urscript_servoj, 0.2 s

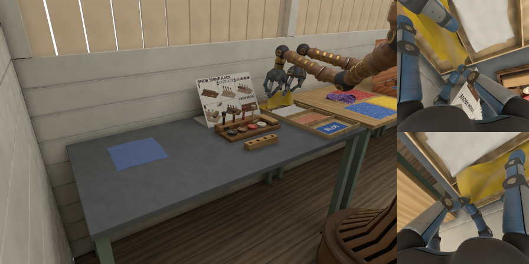R joints 19 57 -57 72 42 -98 20, 845 -111 122, 14 0 -99, 95 27 14, 0, tips 0 3 175, 123 0 175, 1 22 175, -123 0 175. L joints -39 53 50 75 -38 -102 8, 830 95 129, 14 0 -99, -93 -35 -13, 0, tips 0 -4 177, 128 0 172, -1 -24 175, -35 0 179. Torso joints 376. Base. Camera -379 1367 640, 79 -45 -42, -50 -86 -1
servoj([0.3274, 0.9889, -0.9984, 1.2563, 0.7284, -1.7153, 0.3571]) # right
rq_move(255) # right
set_thumb([0.000, 0.003, 0.175]) # right
set_index([0.123, 0.000, 0.175]) # right
set_middle([0.001, 0.022, 0.175]) # right
set_ring([-0.123, 0.000, 0.175]) # right
servoj([-0.6778, 0.9182, 0.8700, 1.3096, -0.6694, -1.7753, 0.1414]) # left
rq_move(255) # left
set_thumb([0.000, -0.004, 0.177]) # left
set_index([0.128, 0.000, 0.172]) # left
set_middle([-0.001, -0.024, 0.175]) # left
set_ring([-0.035, 0.000, 0.179]) # left
set_torso([0.376])
set_base([0.000, 0.000, 0.0000])

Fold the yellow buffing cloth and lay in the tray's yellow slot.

servoj([0.3219, 0.9834, -0.9997, 1.2385, 0.7215, -1.6973, 0.3499]) # right
set_thumb([0.000, 0.005, 0.173]) # right
set_index([0.129, 0.000, 0.170]) # right
set_middle([0.000, 0.018, 0.173]) # right
set_ring([-0.129, 0.000, 0.170]) # right
servoj([-0.6626, 0.9249, 0.8677, 1.2749, -0.6669, -1.7534, 0.1489]) # left
rq_move(254) # left
set_thumb([0.000, -0.008, 0.175]) # left
set_index([0.129, 0.000, 0.171]) # left
set_middle([0.000, -0.018, 0.173]) # left
